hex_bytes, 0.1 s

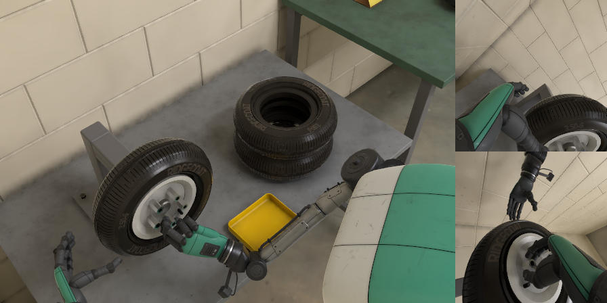R -169 983 669, -66 1 76, -59 -62 -51, 23, tips 13 28 124, 25 66 126, 6 65 125, -10 42 58, -22 41 52. L -329 934 576, 48 1 88, 88 -1 -48, 96, tips 15 21 118, 21 -115 119, 4 -115 120, -13 -116 117, -28 -113 96. Base. Camera 1208, -3 74 67, 100 4 0

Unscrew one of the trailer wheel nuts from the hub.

8008008007FC7F9AD4AF080480E80A8008008008008008008017FA8138057F8818800800800800800800000800800800800800800800800800800800800800800800800800800
